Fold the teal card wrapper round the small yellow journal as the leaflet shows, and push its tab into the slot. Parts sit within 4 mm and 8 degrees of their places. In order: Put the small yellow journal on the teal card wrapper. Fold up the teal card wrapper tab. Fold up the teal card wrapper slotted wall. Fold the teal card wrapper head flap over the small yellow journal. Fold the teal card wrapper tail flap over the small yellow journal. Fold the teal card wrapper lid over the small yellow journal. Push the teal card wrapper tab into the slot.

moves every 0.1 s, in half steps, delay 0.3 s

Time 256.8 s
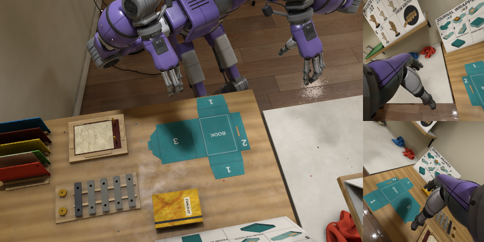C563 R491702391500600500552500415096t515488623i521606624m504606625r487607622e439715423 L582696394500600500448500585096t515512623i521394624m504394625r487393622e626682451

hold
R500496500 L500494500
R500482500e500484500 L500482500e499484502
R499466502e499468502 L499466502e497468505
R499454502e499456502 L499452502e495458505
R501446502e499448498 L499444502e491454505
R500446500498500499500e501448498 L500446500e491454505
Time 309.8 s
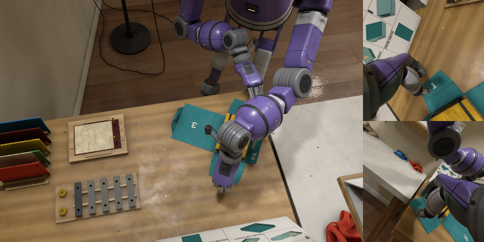C563 R567763408515591461531458415042t515518624i521575626m504575625r487576622e507763498 L536763336526593526536466587034t515478624i521429625m504429625r488428622e587719395

R495508489 L506508513
R494502487 L506504515
R494500485 L506500513
R493500483 L506500513
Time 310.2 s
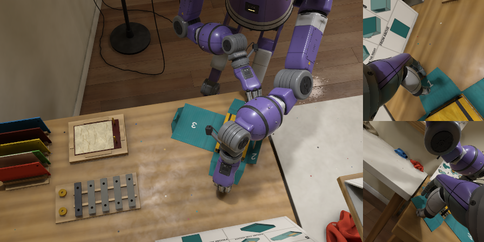C563 R566767406515591461531458415042t515519624i521575626m504575625r487576622e506763498 L537767338526593525536466587034t515478624i521429625m504429625r488428622e590723396

R494502487498500501500t498502500 L505502511i500504500
R495502491t496505500 L502502508501500498500i500507500
R497500495t494507500 L501500504i500510499
R497498495t493508500 L501496502i500512499
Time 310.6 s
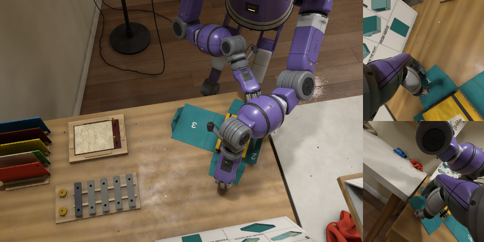C563 R566766404515591461531458415047t519513625i521575626m504575625r487576622e506763496 L538767340525594525536467587038t515478624i521421626m504429625r488428622e592725397

R498494494t493509499 L501492502i500514498
R498488494t492510499 L501490504i500515498
R497482495t491512498 L502486506i500516497
R494480493t491513498 L502484508i500517497
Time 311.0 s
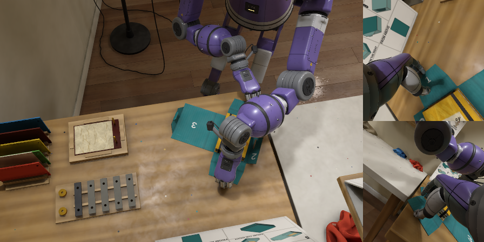C563 R566766404515591461531458414048t519513625i521575626m504575625r487576622e506763495 L538766340526593525535467588038t515478624i521421626m504429625r488428622e592724397

R494478491t491514498 L503482510i500519497
R493476488t490514497 L504482514i500519496
R492480486t490515497 L505484517i499520496
R491484482t489516497 L505488519i499520496
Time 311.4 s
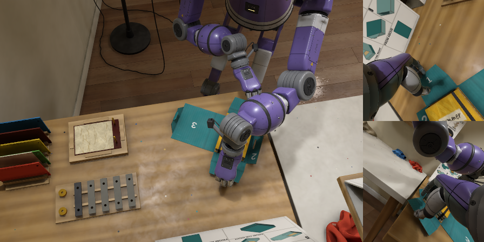C563 R565762404515591461531458414047t518514625i521575626m504575625r487576622e506763493 L538762341526594524535468588037t515478624i521422626m504429625r488428622e592723396

R490488480t489516497 L507494519i500518496
R490492478 L507498517
R493500483 Li500503499
Rt500499500 Li500493502
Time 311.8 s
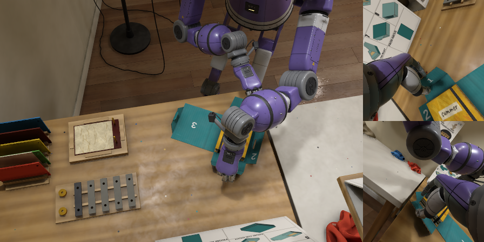C563 R565757402515591461530458415039t513522624i521575626m504575625r487576622e507762489 L539757344526594524535468588029t515478624i520440623m504429625r488428622e594724396

Rt506491502 Li500487503
Rt507489503 Li500487503
hold
Rt503496501 Li500494501
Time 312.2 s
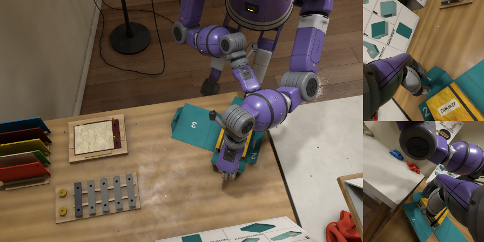C563 R564757399515591460531458415033t509527623i521575626m504575625r487576622e506762488 L540758345526593525535466587030t515478624i521437624m504428625r488428622e594724396

Li500494501m500504500
R500498506t501497500i500502500m500502500r500502500 L501498496501500502500t500504500i500490501m500501499r500496500
R502492524500502500500t500494500i500506500m500506500r500506500 L498492484503502503500t500509500i501483501m499496499r500490500
R501492541498506501500r500505500e504504530 L497488472506506507500t500514500i501476500m499490499r500487500
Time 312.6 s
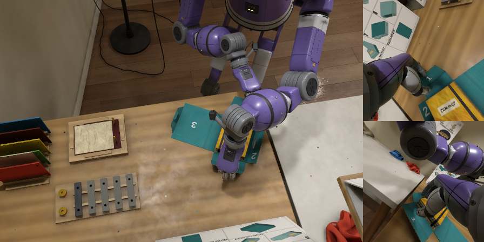C563 R564757400515591460531458415041t515519625i521575626m504575625r487576622e506762488 L540757345526593525535466587035t515478624i521432625m504425626r488428622e594724396

R492504548498512499500 L501492473511510511500t500517500i500478499m500484499r500485500
R478518543498514499500 L511504480516514512500t500517500i500487499m500483500r500484500
R468526535496514499500 L520518482517518508500i500495500
R469526523496514501500 L523524484513516503500i500500501m500495500
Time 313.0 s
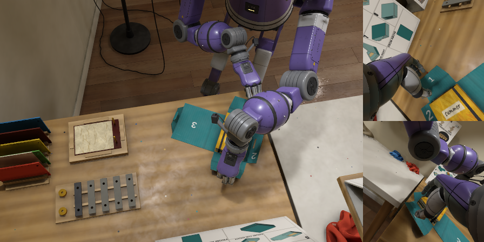C563 R563757407513590459527457414052t515514625i521581626m504581626r487581622e506763495 L539756341523593529541464584065t515491625i521408625m503415625r488415622e593721394

R480518511 L514516490506510500500
R492506502500504500500 L505506497
hold
hold
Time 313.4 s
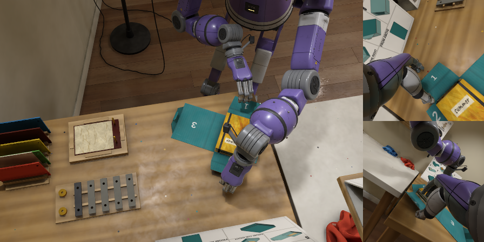C563 R557761412509589455519455413053t515513625i521581626m504581626r487581622e505763507 L543759338523591535551458575084t515503625i521404626m504404625r488404622e593718393

hold
R497514488500498500500 L506512513
R493526475 L513522525499498498500
R488524464500498500500 L518522535
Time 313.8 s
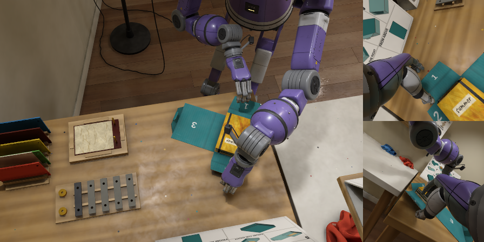C563 R557761412509589456518455413053t515513625i521581626m504581626r487581622e505763507 L543760338523591535551458575084t515503625i521404626m504404625r488404622e593718393

R488512462 L514510538
R489506468 L511506534
R491502473 L507502527
R489502476 L509502525
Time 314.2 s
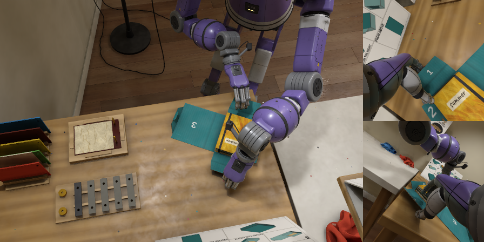C563 R555766404510589456520455413053t515513625i521581626m504581626r487581622e502762503 L546763345524591535550458576084t515503625i521403626m504404625r488404622e599726396

R490498478 L508500523
R493488483 L507492517
R494478487t499500499e491496473 L504478514
R495474489e489496474 L503476512i500501499
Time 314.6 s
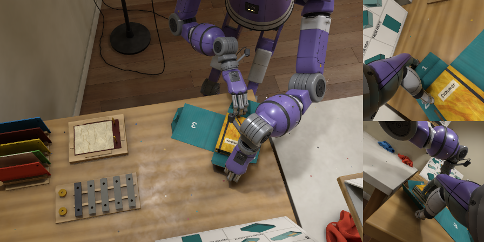C563 R553766400510589456520455413053t515513625i521581626m504580625r487581622e501762499 L548764350524591535550458576084t515503625i521403626m504404625r488404622e603729398

R495476489e494496477 L503478512
R499478488e501496479 L505480511i500503500
R498480486e500496477 L506480513
R496482485t500504500e500498477 L506482515i500504501
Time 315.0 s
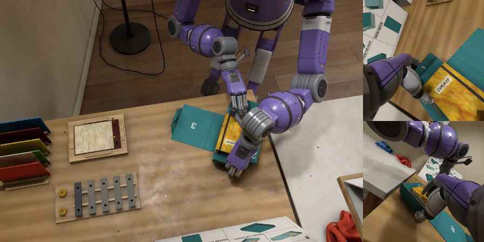C563 R552761398510589456520455413056t515510624i521581626m504581625r487581622e500761494 L549759352524591535550458576085t515503625i521402624m504404625r488404622e604729398

R493482483 L505484517i500505501e512498499
R493484483t500505500 L507486519e515496496
R493484481 L507486519502500501500e518496497
R492490479 L509490518506496507500i500504501e523500500
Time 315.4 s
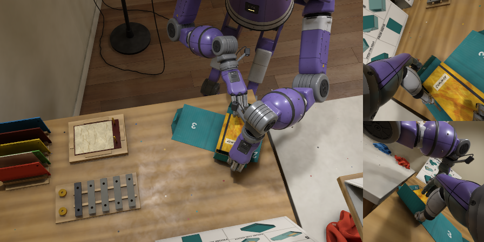C563 R551757395510589456519455413056t515511624i521581626m504581625r487581622e500761489 L550755355524591535550458576084t515503625i521403625m504404625r488404622e606729398

R492490477t499504500 L510488520509494510500e528502503
R491492475 L512490522510492514500e530506504
R492494477 L511492520510492514500e533506506
R492496477 L513496519510492514500e536504505
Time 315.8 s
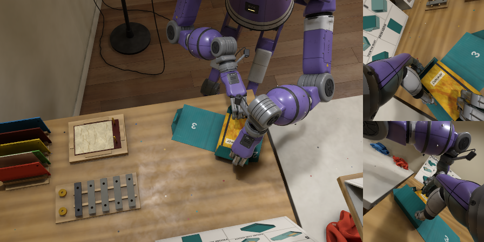C563 R550754390510589456520455413053t515513624i521581626m504581625r487581622e499759484 L552752360518590539550458576084t515503625i521405625m504404625r488404622e611729398

R492500479 L511498520510492516500e543500505
R492500479 L511498520509492516500e545500507
R492502479 L511500520509492516500i501501500e539506512
R493506481t499501501 L512504515510490522500
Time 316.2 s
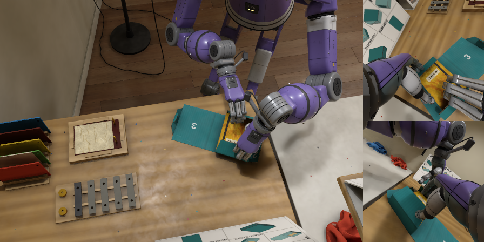C563 R548754386510589456520455413052t515514624i521581626m504581625r487581622e499758480 L553751364507589545550458576083t515503625i521405626m504404625r488404622e619730399

R493510483 L514510513510488530500i500498500
R497514488 L513514509508488531500i500497500
R498514494t499500500 L510514506505490528500m501501501
R497512497 L508516506503492526500
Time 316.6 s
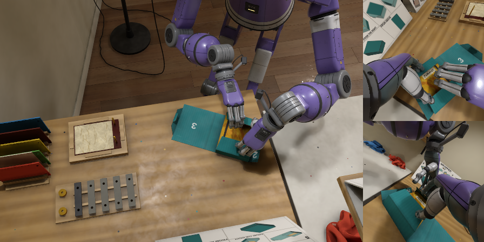C563 R547755381510589456519455413052t515514625i521581626m504581625r487581622e498757478 L555752368485585550551463578083t515503625i521405626m504404625r488404622e627733403

R497512497t499500499 L506518507501492527500
Rt499499499 L505518509495494526500
L505518509486494526500
L505516509484492527500
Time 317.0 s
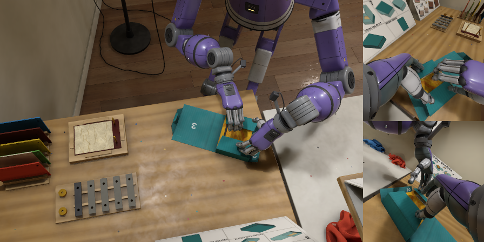C563 R546757381510589456520455413052t515514625i521581626m504581625r487581622e498758479 L556754369468581549553472580084t515503625i521404626m504404626r488403622e635739412

Rt499498500 L505516509482492527500
R499502498 L505516509482492526500
Rt499497500 L505518509482492527500r499499500
L505518509482494527500
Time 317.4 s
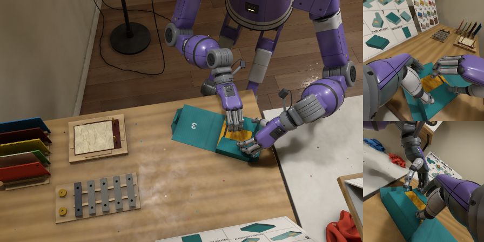C563 R546757381510589456520455413052t515515624i521581626m504581625r487581622e498758479 L557757370450578538552492585084t515503625i521404626m505404626r488404622e641745424

L506518509484494525500
Rt498497501 L503516505
L501512504r498501500
Rt499496501 Lr498502500
